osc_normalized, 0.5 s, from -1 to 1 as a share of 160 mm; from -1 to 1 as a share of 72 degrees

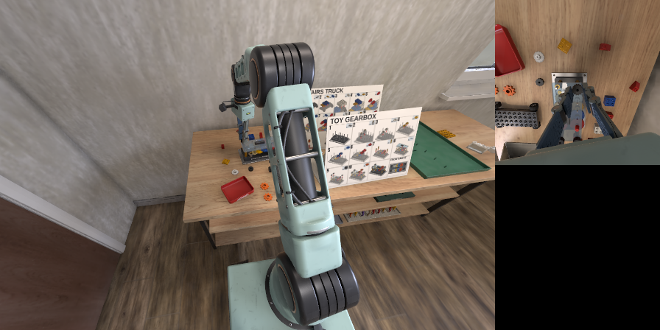R 622 58 107, 0 0 -100, 93 38 0, 23. Base. Head -8 48. Camera -2 124 605, 66 -9 -74, -14 -99 0

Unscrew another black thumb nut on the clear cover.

[0.002, -0.002, -0.001, -0.005, -0.001, 0.751, 0.86, 0.000, 0.000, 0.000, 0.000, 0.000]
